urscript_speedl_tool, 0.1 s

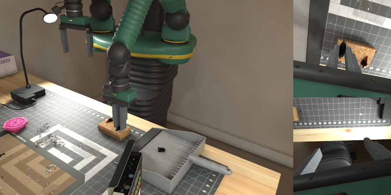R -274 308 997, 0 100 0, -92 0 39, 110. L -77 490 736, 0 100 0, -83 0 55, 17. Base. Camera 550, 2 46 89, 100 -4 0

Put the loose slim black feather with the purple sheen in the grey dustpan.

speedl(in_tool([0.000, 0.000, 0.000, 0.00, 0.00, 0.00]), a=5) # right
rq_move(0) # right
speedl(in_tool([-0.006, -0.010, -0.014, 0.00, 0.00, 0.00]), a=5) # left
rq_move(222) # left
set_base([0.000, 0.000, 0.00])
